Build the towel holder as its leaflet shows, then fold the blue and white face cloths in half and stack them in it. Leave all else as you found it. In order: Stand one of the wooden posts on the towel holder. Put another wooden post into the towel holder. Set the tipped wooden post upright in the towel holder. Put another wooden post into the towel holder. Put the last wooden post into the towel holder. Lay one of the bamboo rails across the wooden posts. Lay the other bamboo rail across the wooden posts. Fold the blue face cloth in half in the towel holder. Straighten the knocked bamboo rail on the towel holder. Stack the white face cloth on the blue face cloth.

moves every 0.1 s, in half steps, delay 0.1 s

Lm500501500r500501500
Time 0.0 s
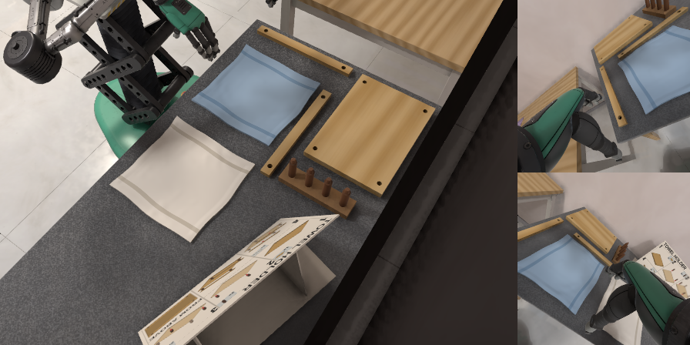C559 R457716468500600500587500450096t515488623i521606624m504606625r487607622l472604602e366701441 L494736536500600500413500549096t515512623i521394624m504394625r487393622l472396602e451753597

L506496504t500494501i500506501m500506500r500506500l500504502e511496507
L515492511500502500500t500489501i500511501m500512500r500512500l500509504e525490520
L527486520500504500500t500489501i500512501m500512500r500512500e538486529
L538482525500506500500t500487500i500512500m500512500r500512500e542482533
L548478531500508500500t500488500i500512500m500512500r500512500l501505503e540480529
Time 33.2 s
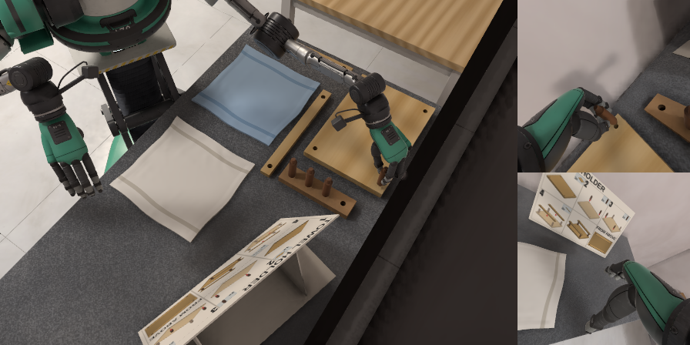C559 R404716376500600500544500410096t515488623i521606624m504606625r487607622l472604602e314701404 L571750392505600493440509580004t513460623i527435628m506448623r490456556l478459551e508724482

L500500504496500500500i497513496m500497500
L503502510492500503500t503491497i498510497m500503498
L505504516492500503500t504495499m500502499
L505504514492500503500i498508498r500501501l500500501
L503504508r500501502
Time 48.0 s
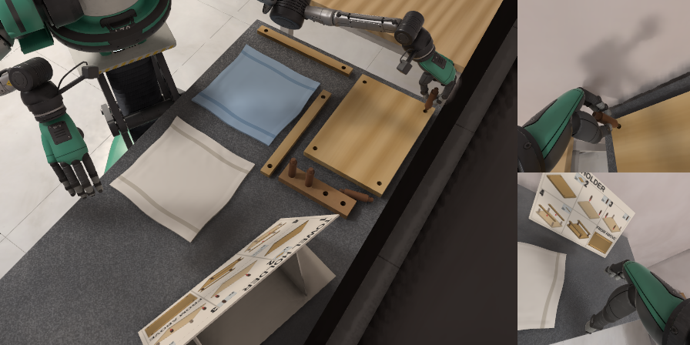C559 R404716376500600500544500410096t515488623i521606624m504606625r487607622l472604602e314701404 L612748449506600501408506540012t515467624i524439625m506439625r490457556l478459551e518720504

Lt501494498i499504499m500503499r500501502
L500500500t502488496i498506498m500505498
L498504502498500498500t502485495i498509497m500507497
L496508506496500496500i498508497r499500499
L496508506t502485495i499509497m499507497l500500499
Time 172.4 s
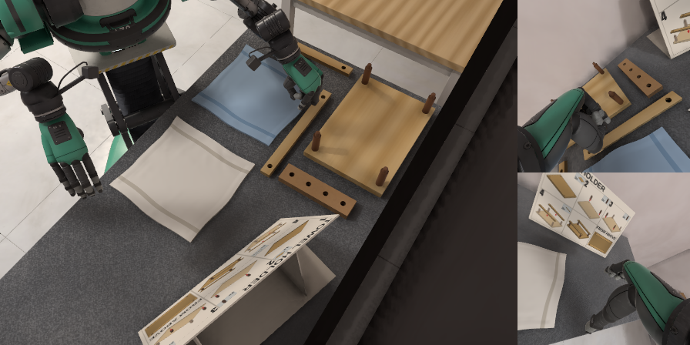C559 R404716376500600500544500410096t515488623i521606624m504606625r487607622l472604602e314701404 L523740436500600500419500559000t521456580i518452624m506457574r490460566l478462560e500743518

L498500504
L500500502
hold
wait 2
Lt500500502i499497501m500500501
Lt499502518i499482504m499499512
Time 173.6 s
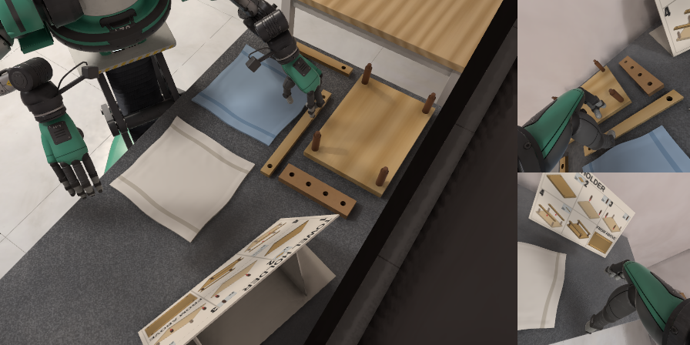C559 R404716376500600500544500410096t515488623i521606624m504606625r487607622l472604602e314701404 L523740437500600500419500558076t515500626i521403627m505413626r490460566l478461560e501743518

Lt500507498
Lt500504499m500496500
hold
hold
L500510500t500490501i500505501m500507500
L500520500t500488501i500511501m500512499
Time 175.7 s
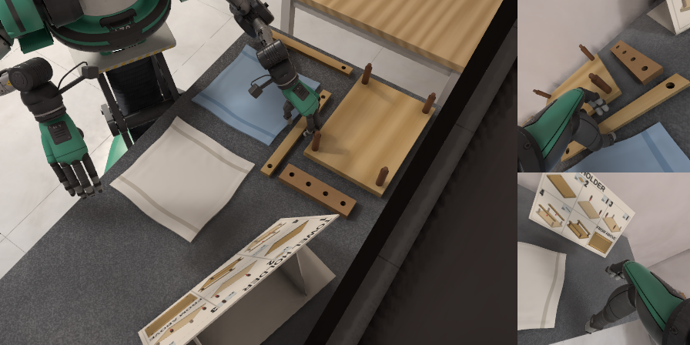C559 R404716376500600500544500410096t515488623i521606624m504606625r487607622l472604602e314701404 L524761435500600501418499557042t515483624i524426625m506426625r490460566l479461560e493748527

Li500499500m500499500
hold
L500504502l500500501
L500510502498498498500
L500512502
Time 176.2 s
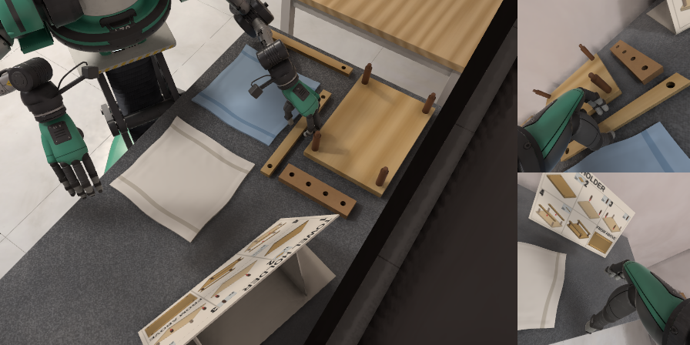C559 R404716376500600500544500410096t515488623i521606624m504606625r487607622l472604602e314701404 L524762436500600500418500557041t515481624i524426625m506425625r490460566l478461560e493748527

L500512500498500498500
L500514500
L500514502
L500510502500500498500
L500506500
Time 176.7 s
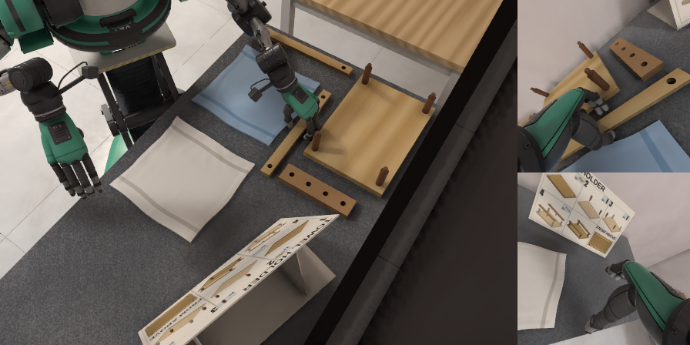C559 R404716376500600500544500410096t515488623i521606624m504606625r487607622l472604602e314701404 L524765436501600499418502557041t515481624i524426625m506426625r490460566l478461560e491748529

L500504500
hold
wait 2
Lt500495500i500505500m500505500
hold
Li500505500m500505500
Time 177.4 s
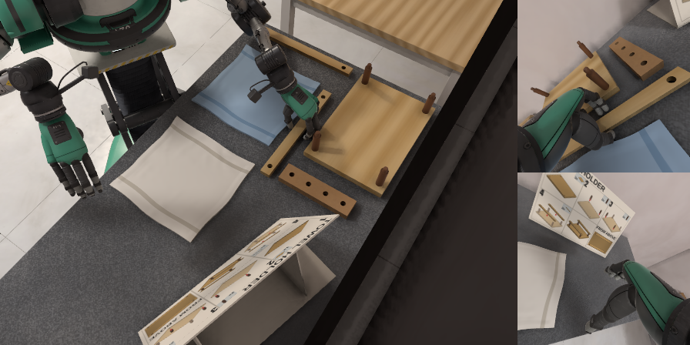C559 R404716376500600500544500410096t515488623i521606624m504606625r487607622l472604602e314701404 L524766436502600499418502557035t515479624i524429625m506429625r490460566l478461560e491748529

Lt500496500i500504500m500504500
Lt500496500
Lt500496500
Li500501500l501500499
Lt501491498i499504499m500504499r500500498l501500498
Lt501485496i499507498m500507497r500500497l501500497
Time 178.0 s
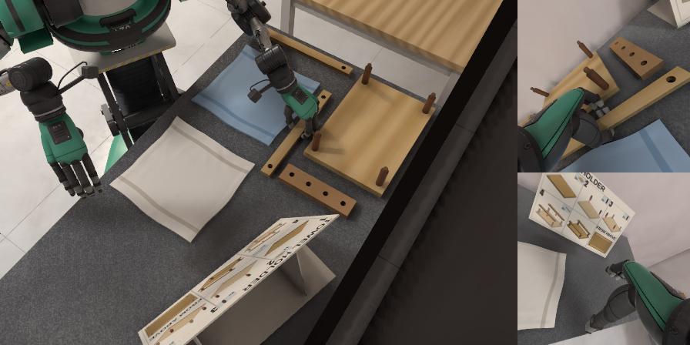C559 R404716376500600500544500410096t515488623i521606624m504606625r487607622l472604602e314701404 L524766436502600499418502557028t515476625i524433625m506433625r490460566l479461560e491748529

Lt501483495i499508498m500508497r500500497
Lt500499500i500499500m500498500r500500502l500500501
Lm500499500
Lt500495500i500502500m499502500r500500501l500500501
L500496500t501489498i499506499m499507498r500500498l500499498
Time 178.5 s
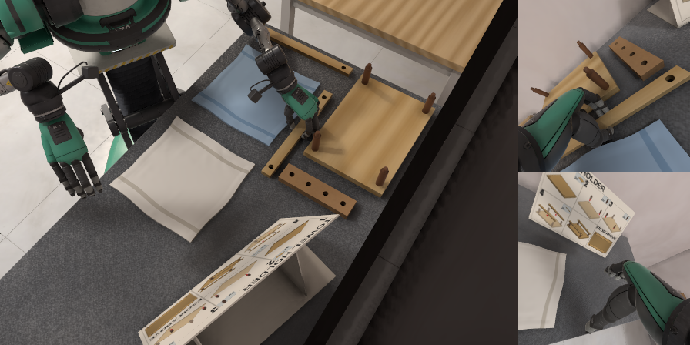C559 R404716376500600500544500410096t515488623i521606624m504606625r487607622l472604602e314701404 L524766436502600499418502557026t515474624i523433625m506433625r490460566l479461559e491748529

L498486502t501483496i499509498m499509497r500500497
L500474502t501487496i499506498m500507497r500500497l501500497
L500460500t500491498i500504499m500504499r500500497l501499498
L500450500t500494498i500502499m500503499r500500497l501499498
L500442502t500496499m500502500r500500497l500500498
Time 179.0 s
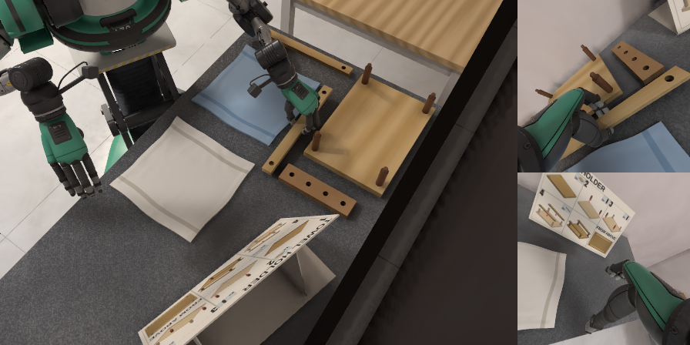C559 R404716376500600500544500410096t515488623i521606624m504606625r487607622l472604602e314701404 L524758436502600499418502557024t515473624i524434625m506434625r490460561l479460555e493747527

L504436502t500497500i500501500r500499498l500500498
L508432497m500502500l500500499
L510430495t500495499i500502500m500502499r499498500
L514430493t500496499i500501500
L528442492t500498499r500499501l500500501e532476468
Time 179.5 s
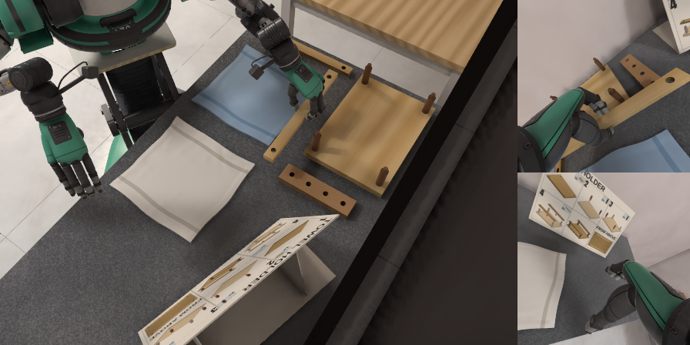C559 R404716376500600500544500410096t515488623i521606624m504606625r487607622l472604602e314701404 L526741435502600499418502557025t515474624i524433625m506434625r490459559l479460554e500744518

L543458489m500501500r500500502l500500502e528476476
L557476490t500499500l500501502e523480484
L563490490498500500500r500501502l501501502e517484491
L565500489
L567500487t500497499m500502499
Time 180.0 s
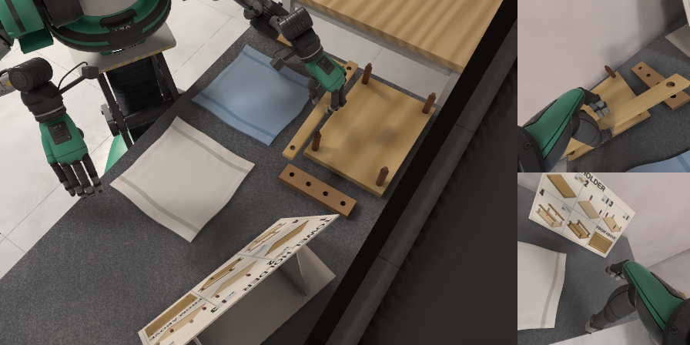C559 R404716376500600500544500410096t515488623i521606624m504606625r487607622l472604602e314701404 L540736433501600499418502557024t515474624i524434625m506434625r490459562l479461556e506739514

L567500487t500499500i500499500m500499500r500500502l500500502
L567500489
L567500489r500500502
L567500487500500500500r500500502l500500502
L567500485
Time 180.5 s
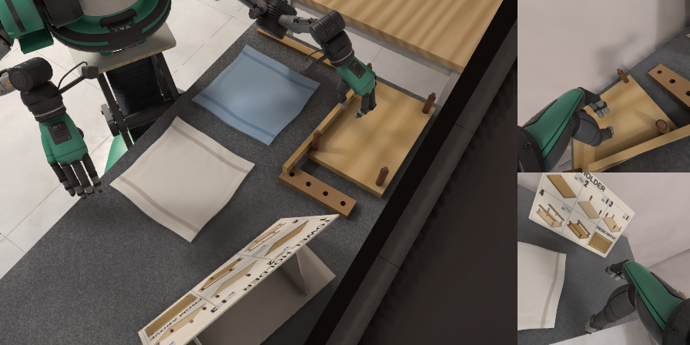C559 R404716376500600500544500410096t515488623i521606624m504606625r487607622l472604602e314701404 L558736430501600499418501557024t515473624i524433625m506434625r490459564l479461558e510734510

L567500485r500500502
L567500487
L567500489
L567502487
L565504485500502498500
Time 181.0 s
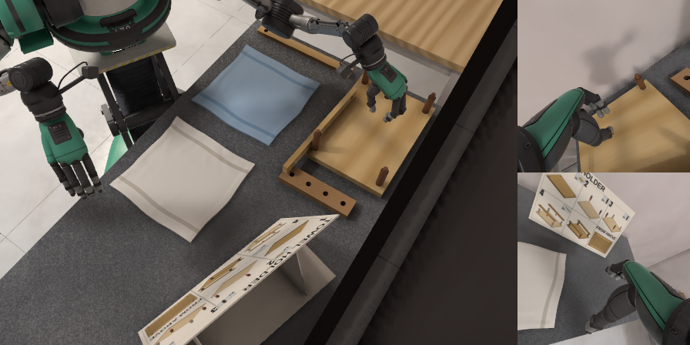C559 R404716376500600500544500410096t515488623i521606624m504606625r487607622l472604602e314701404 L576736426500600499418501557024t515473624i524433625m506434625r490459566l479461560e514727503

L563510482
L559516480
L551516480
L541514481
L529510484
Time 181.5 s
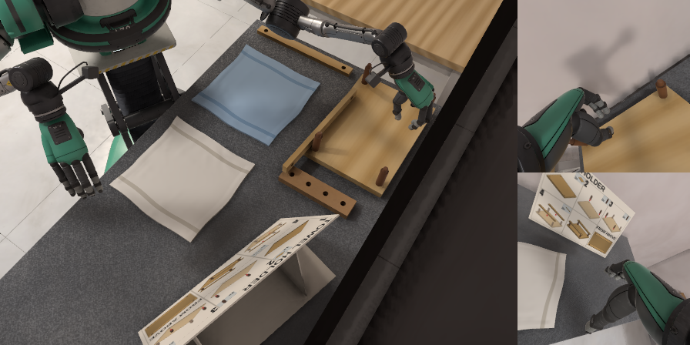C559 R404716376500600500544500410096t515488623i521606624m504606625r487607622l472604602e314701404 L590739422500600499419501558024t515473624i524433625m506434625r490459566l479461560e516720495

L521508489
L514504493
hold
hold
hold
L488498503t500504500i500496500m500496500
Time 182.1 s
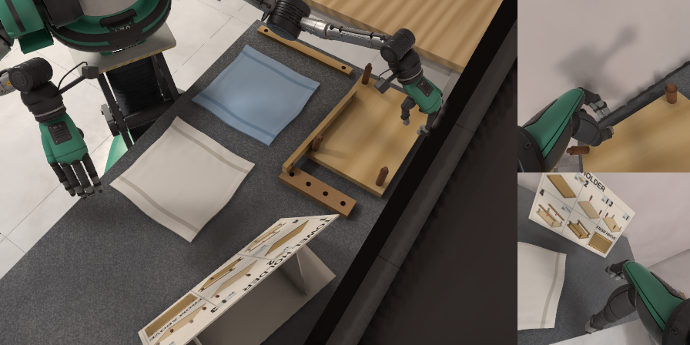C559 R404716376500600500544500410096t515488623i521606624m504606625r487607622l472604602e314701404 L593740420501600499419501558024t515473624i524433625m506434625r490459566l479461560e516718492

L476498506
L463500509i500497500
L453502513500502500500
L441502516
L431504517500504502500
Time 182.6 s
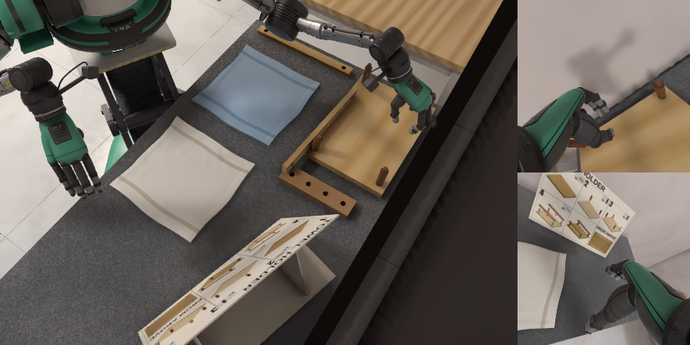C559 R404716376500600500544500410096t515488623i521606624m504606625r487607622l472604602e314701404 L585740422502600499419502559032t515477625i524430625m506430625r490459566l479461560e514725499

L425504517
L425504519
L423504519500502502500
L421504519500504502500
L421504518502504502500
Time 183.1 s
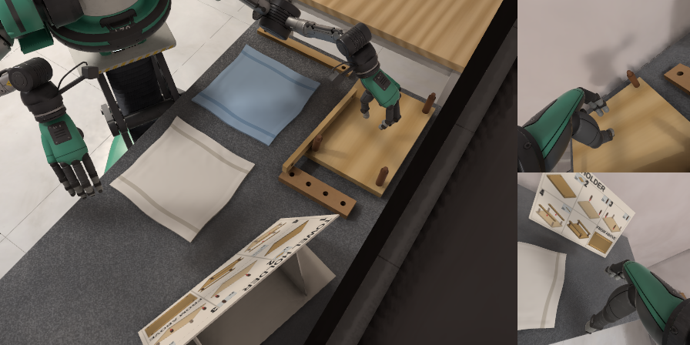C559 R404716376500600500544500410096t515488623i521606624m504606625r487607622l472604602e314701404 L565741427502600498420502560032t515477624i524430625m506430625r490459566l479461560e510734510

L423502519502504502500
L423502519
L425506519500504502500
L431516517
L441528514
